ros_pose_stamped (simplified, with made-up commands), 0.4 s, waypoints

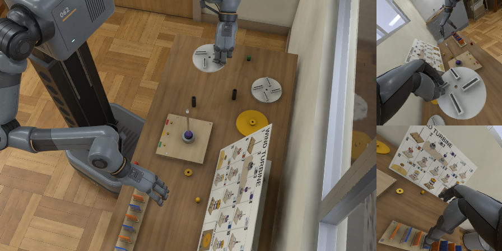R 532 -277 158, 3 0 -100, 98 18 3, 96, tips 17 -13 122, 29 106 123, 6 107 125, -18 107 121. L 485 235 241, 0 -5 -100, -50 87 -4, 4, tips 17 -37 123, 25 -59 124, 6 -57 125, -13 -42 57. Base. Camera 904 -566 1337, -29 40 -87, 84 55 -2
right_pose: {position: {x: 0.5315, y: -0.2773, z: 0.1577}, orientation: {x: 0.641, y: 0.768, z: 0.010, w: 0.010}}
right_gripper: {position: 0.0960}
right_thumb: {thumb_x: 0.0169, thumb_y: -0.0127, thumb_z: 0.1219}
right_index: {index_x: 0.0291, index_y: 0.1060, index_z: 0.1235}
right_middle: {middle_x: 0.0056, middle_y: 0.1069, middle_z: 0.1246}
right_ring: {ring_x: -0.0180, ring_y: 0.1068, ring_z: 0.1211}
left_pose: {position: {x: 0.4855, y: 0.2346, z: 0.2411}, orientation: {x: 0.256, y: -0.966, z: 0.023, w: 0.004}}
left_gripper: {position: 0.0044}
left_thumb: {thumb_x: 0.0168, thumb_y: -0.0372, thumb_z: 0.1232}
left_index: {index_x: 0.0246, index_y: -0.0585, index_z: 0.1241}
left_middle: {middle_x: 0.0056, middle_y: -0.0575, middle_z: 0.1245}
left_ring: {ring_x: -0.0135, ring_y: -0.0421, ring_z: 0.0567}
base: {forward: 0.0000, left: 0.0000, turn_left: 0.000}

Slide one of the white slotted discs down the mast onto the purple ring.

right_pose: {position: {x: 0.5316, y: -0.2775, z: 0.1574}, orientation: {x: 0.641, y: 0.768, z: 0.010, w: 0.010}}
right_thumb: {thumb_x: 0.0168, thumb_y: -0.0126, thumb_z: 0.1220}
right_index: {index_x: 0.0291, index_y: 0.1059, index_z: 0.1235}
left_pose: {position: {x: 0.5087, y: 0.1317, z: 0.2718}, orientation: {x: 0.214, y: -0.977, z: 0.024, w: 0.005}}
left_gripper: {position: 0.0000}
left_thumb: {thumb_x: 0.0219, thumb_y: -0.0693, thumb_z: 0.1069}
left_index: {index_x: 0.0236, index_y: -0.0426, index_z: 0.1176}
left_middle: {middle_x: 0.0056, middle_y: -0.0403, middle_z: 0.1157}
left_ring: {ring_x: -0.0132, ring_y: -0.0413, ring_z: 0.0572}
